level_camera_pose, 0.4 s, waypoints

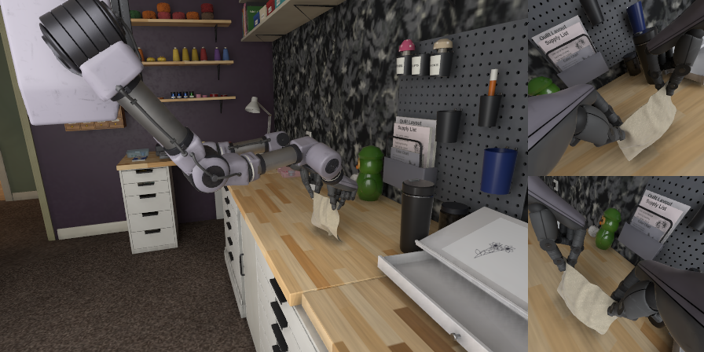R 216 357 957, -4 97 24, 77 -12 63, 0, tips 14 40 126, 21 51 126, 5 49 126, -12 41 59, -27 39 53. L 166 356 1070, 15 97 -19, -98 12 -15, 0, tips 15 -39 126, 21 -51 126, 5 -48 126, -12 -41 59, -27 -39 53. Base. Camera 495, -1 26 97, 100 4 0
R554589489496597524577488563000t500500500i500500500m500500500r500500500l500500500 L541589518515597481402512485000t500500500i500500500m500500500r500500500l500500500 B500500500

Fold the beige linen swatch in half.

R544594484484596524571494570000t502512496i499493497m500495498l500500501 L531594513507596472400506494000t501489497i499506498m500504498l500500501
